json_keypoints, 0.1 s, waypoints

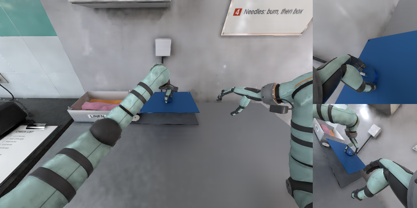R 515 -270 187, 20 26 -94, 86 41 30, 62, tips 13 2 105, 18 77 105, 3 77 105. L 669 -53 112, 0 0 -100, -90 44 0, 44, tips 13 -11 105, 18 -68 105, 3 -67 105. Base. Head 1 27. Camera 180 0 447, 79 2 -61, 2 -100 -1
{"right": {"points": [490.4, -301.2, 300.6, 479.3, -286.6, 175.2, 549.9, -253.3, 199.4], "thumb": [12.7, 2.3, 104.5], "index": [17.7, 76.7, 105.3], "middle": [3.4, 76.6, 105.3]}, "left": {"points": [669.6, -53.7, 231.9, 640.6, -39.3, 112.0, 698.0, -67.4, 111.8], "thumb": [12.9, -11.1, 104.7], "index": [17.7, -67.8, 105.3], "middle": [2.5, -67.4, 105.3]}, "base": [0.0, 0.0, 0.000], "head": [0.025, 0.473]}

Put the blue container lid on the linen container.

{"right": {"points": [490.1, -300.7, 300.9, 479.1, -286.0, 175.5, 549.4, -252.8, 199.7], "thumb": [12.7, 2.4, 103.7], "middle": [3.6, 77.2, 105.3]}, "left": {"points": [667.9, -16.3, 262.1, 645.6, -6.3, 142.1, 689.9, -27.7, 142.1], "thumb": [15.7, -41.5, 96.6], "index": [16.9, -47.2, 101.3], "middle": [3.3, -57.0, 103.1]}, "base": [0.1, -0.7, 0.000], "head": [0.027, 0.474]}
